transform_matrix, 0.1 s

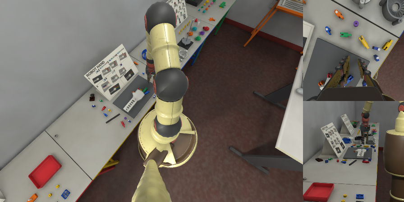R 403 -327 73, 0 1 -100, -84 -54 0, 28. Camera 14 141 973, 26 -31 -91, -77 -64 0
matrix: 0.536 -0.844 0.002 0.403 -0.844 -0.536 0.006 -0.327 -0.004 -0.005 -1.000 0.073; gripper: 0.028

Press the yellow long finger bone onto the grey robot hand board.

matrix: 0.668 -0.744 0.001 0.404 -0.744 -0.668 0.003 -0.350 -0.002 -0.003 -1.000 0.073
